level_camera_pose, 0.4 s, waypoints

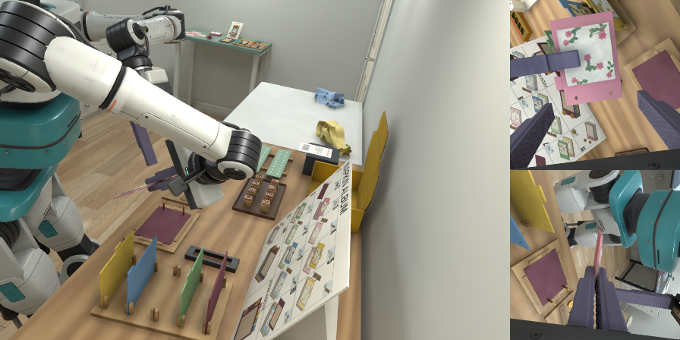R -142 415 666, -60 60 53, -46 -80 39, 4. L -136 390 747, 43 82 -38, -61 57 54, 116. Base. Camera 620, 7 47 88, 99 -14 0
R465604417440560553454420539004 L466597437543582462439557554116 B500500500

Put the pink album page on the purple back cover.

R464604417439558554456419538000 L466599436543582461439558554116
